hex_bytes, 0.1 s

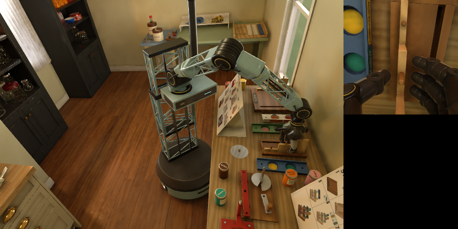R 554 1013 834, 0 100 0, 19 0 98, 33, tips 0 -29 176, 30 27 178, 0 27 178, -30 27 178. Base. Camera 1084, -8 64 77, 99 12 0

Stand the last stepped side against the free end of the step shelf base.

800800800800800800D73800800800800800800800800800800800800800800800
